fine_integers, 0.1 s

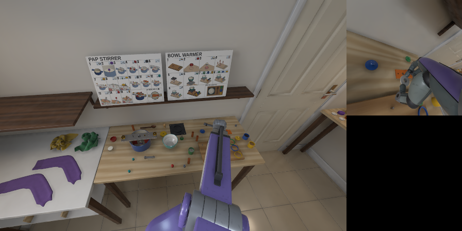R 477 -441 98, 0 -2 -100, 57 -82 2, 5, tips 18 29 104, 18 66 105, 6 33 73, -8 28 67, -17 31 59. Base. Camera 30 134 893, 66 -31 -69, -43 -90 0
47749,-44135,9785,29775,9375,-122,507,1775,2925,10397,1820,6609,10497,644,3255,7332,-768,2848,6673,-1689,3092,5917,0,0,0

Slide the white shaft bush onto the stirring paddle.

51453,-39924,10128,29564,10023,-119,0,1795,3250,10256,1878,6216,10352,639,3241,7393,-787,2847,6585,-1554,3083,6051,-2,3,2
